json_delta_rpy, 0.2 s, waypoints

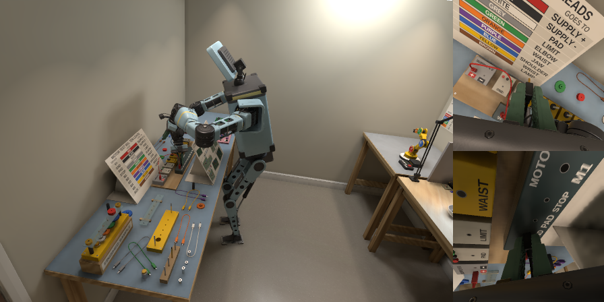R 428 158 62, -16 52 -84, -96 -28 0, 11. L 522 190 276, 48 -8 -87, 10 -98 14, 11. Base. Camera 296 1605 995, -10 -86 -49, -99 7 8

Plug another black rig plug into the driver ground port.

{"right": {"position": {"x": 0.8, "y": -1.2, "z": -5.5}, "rotation": {"roll": -0.8, "pitch": -0.2, "yaw": -0.1}, "grip": 0.00}, "left": {"position": {"x": 0.8, "y": 0.2, "z": 0.4}, "grip": 0.00}, "base": {"forward": 0.0, "left": -0.1, "turn_left": 0.0}}
